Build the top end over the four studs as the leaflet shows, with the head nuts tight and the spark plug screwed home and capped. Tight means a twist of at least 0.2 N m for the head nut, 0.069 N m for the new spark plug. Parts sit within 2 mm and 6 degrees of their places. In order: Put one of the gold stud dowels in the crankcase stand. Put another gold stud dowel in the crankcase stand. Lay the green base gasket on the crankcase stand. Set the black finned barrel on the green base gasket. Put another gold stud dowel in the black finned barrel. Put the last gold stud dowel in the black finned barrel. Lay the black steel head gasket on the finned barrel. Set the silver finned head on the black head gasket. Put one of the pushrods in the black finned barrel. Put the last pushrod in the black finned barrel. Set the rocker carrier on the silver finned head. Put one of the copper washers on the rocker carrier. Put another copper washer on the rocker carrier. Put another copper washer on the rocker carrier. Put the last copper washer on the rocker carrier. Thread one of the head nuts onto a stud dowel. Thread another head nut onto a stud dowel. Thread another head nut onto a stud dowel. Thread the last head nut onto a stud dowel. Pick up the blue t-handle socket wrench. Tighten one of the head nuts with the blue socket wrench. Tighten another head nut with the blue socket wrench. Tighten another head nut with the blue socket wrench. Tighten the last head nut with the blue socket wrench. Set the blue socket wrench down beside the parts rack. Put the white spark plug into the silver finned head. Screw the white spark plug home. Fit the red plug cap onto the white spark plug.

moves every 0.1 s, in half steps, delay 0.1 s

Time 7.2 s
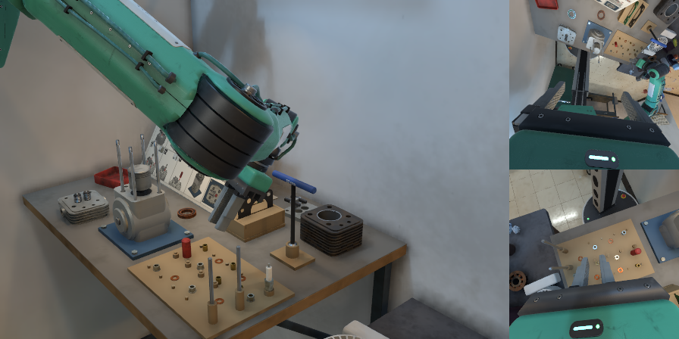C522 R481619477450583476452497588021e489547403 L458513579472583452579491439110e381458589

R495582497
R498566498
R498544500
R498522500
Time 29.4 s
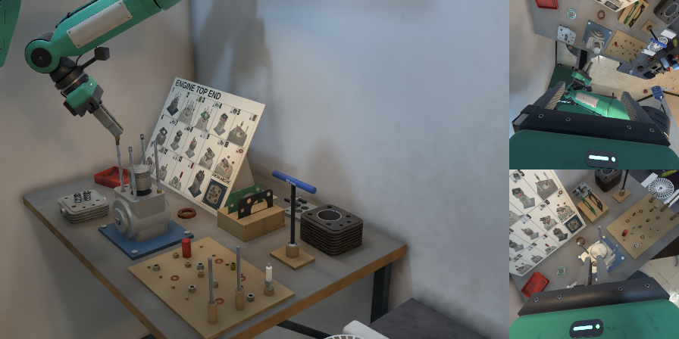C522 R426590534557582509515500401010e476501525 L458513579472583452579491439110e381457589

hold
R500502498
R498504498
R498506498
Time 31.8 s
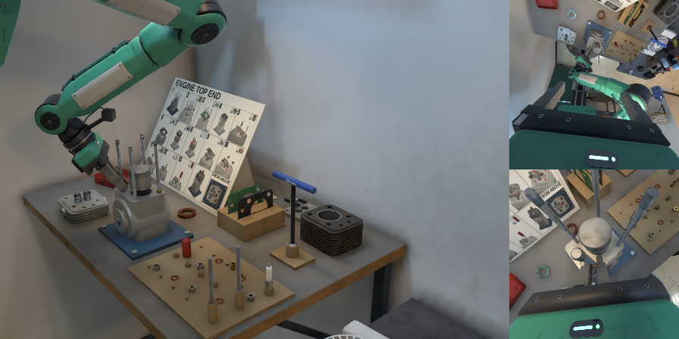C522 R426622534557582509515500401010e471526521 L458513579472583452579491439110e381457589

R500498498500500500508
hold
hold
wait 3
R490492497
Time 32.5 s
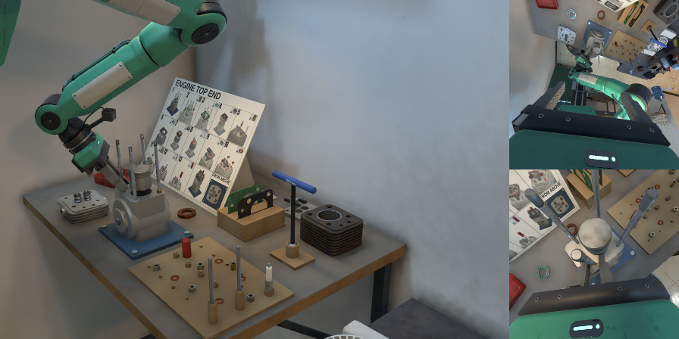C522 R426622534557582509515500401018e471526521 L458513579472583452579491439110e381457589

R477482495
R460464491
R454446490
R467420495
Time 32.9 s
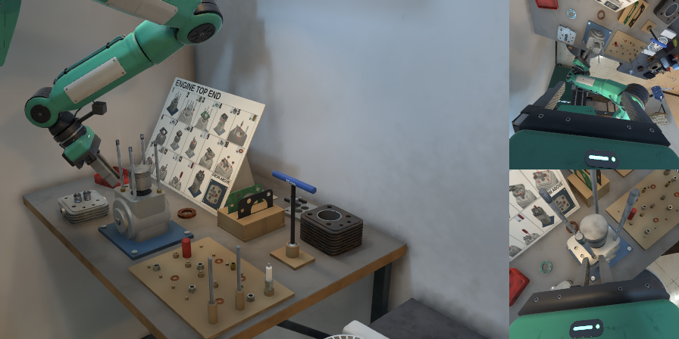C522 R420617533557582509515500401018e469525523 L458513579472583452579491439110e381457589

R486396500
R498382500e522424511
R502380500502504500500e513398518
R510396501508514503500e521406505
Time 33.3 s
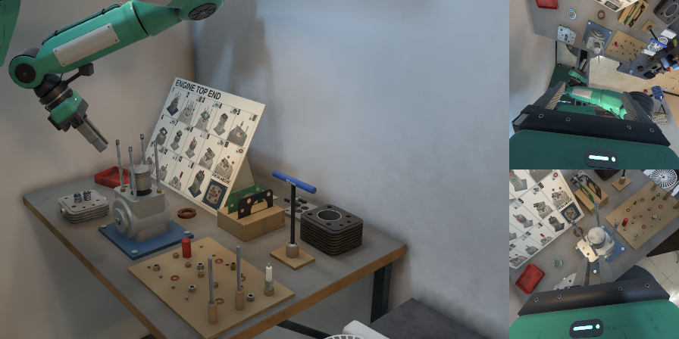C522 R418595533556582509515500401018e471515526 L458513579472583452579491439110e381457589

R516422502515526508500e533420489
R528462500524540515500e545442473
R538492501533550518500e560478455
R543508502535554519500e572510439
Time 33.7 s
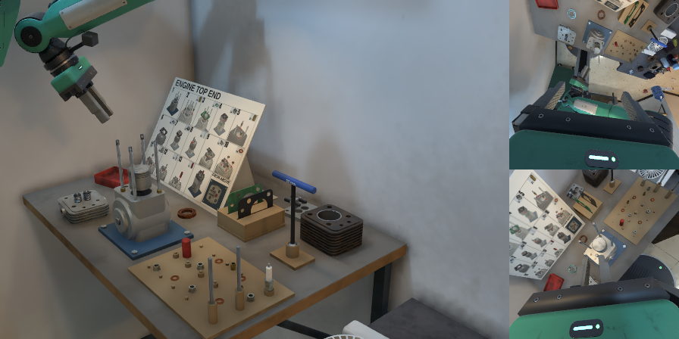C522 R422581533552585509492515402018e477497525 L458513579472583452579491439110e381457589

R545514504535556521500e573524429
R543516506535558521500e570524425
R543514504533560522500
R539516505531560522500e560544413
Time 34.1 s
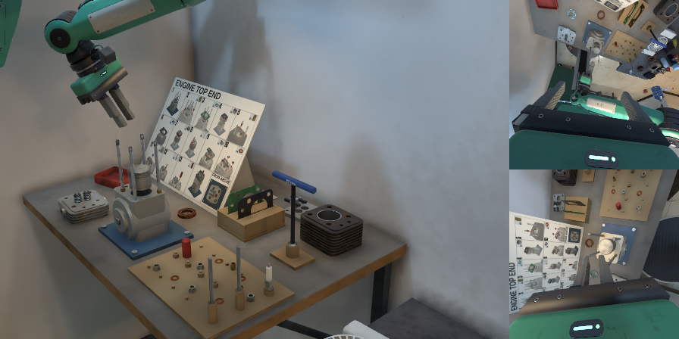C522 R432584534542590512448534422018e491501511 L458513579472583452579491439110e381457589

R539518505529560522500e554548410
R543518506527560522500
R543518506528560524500
R539518507526560525500
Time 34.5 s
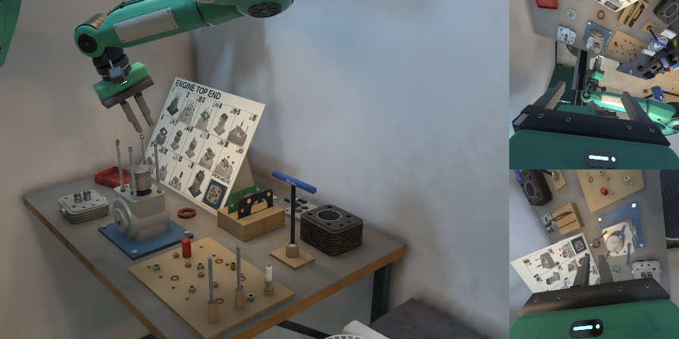C522 R442589536532594514414535462018e503510492 L458513579472583452579491439110e381457589

R537518507523562523500
R539516507521562523500e522522426
R539514505517558524500
R523508503510536517500
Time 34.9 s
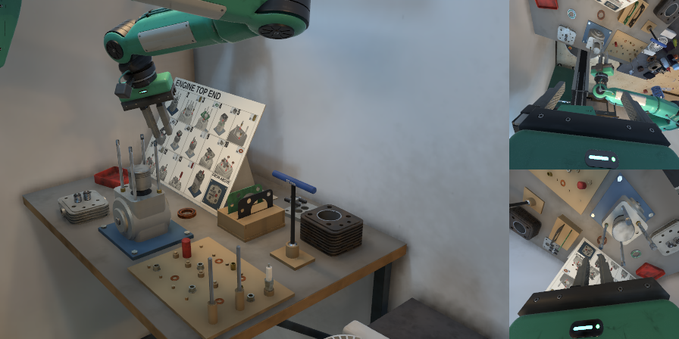C522 R451593537522596518403520511018e509516474 L458513579472583452579491439110e381457589

hold
hold
R496498501
hold
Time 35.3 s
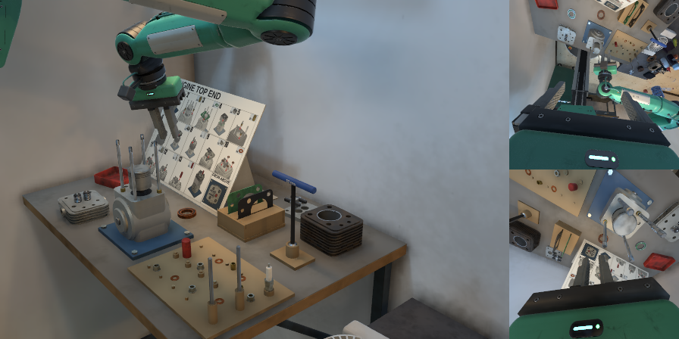C522 R453594537519596519403515521018e510518468 L458513579472583452579491439110e381458589

hold
R516506500506526511500
R535512503513554522500
R543516504514564526500
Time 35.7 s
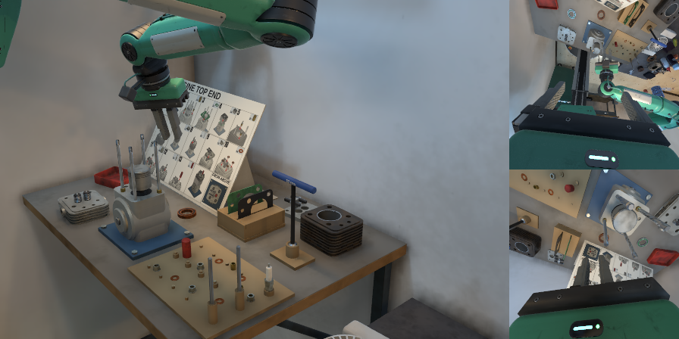C522 R456595538516597519406509534018e511519466 L458513579472583452579491439110e381458589

R541516506514564528540e504512443
R540516509512564529540e503508451
R542514508508564529540e500510456
R542516508506564529540e498512460
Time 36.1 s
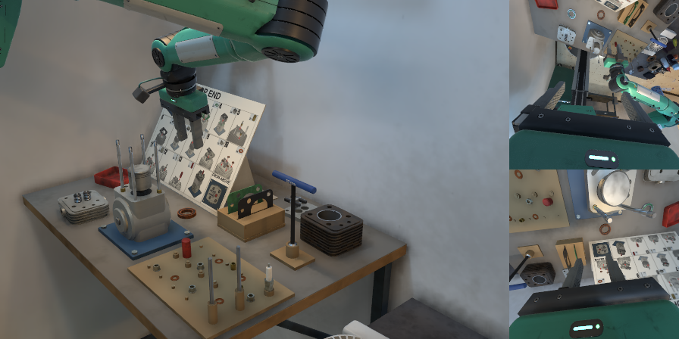C522 R465599539506597523434486574056e512522453 L458513578472583452579491439110e381458589

R539516507504564530540e497512466
R539516505504562530526e496512470
R541514506502562530500e496510472
R541512506500562530500e497510476
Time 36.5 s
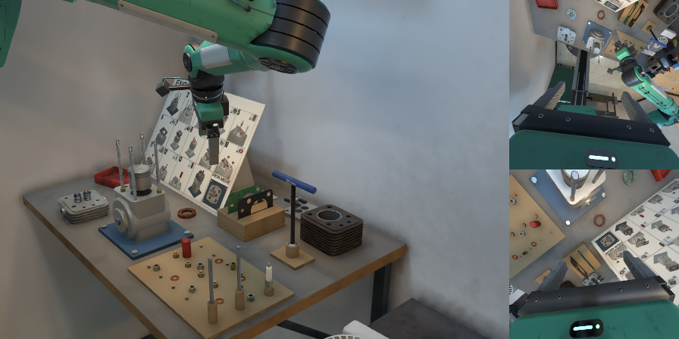C522 R475602541495597525480474595110e511524445 L458513579472583452579491439110e381457589

R541514506498562531500e496510482
R541514506496562531500e496510486
R539514507495562533500e495512491
R539516505493562533500e495512495
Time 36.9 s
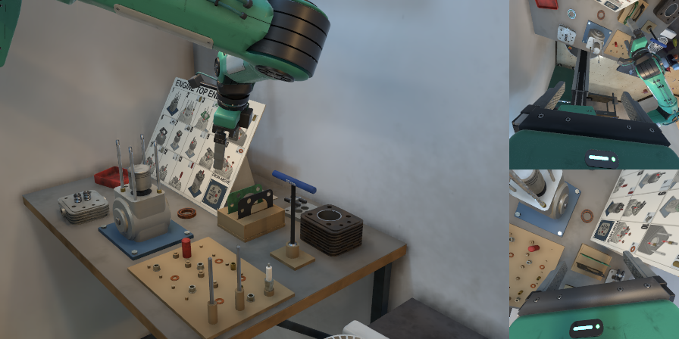C522 R484606542484595528532478592110e510526440 L458513579472583452579491439110e381457589

R539518505492560531500
R535532507494554527500
R529552508495544523500
R519568505496528517500
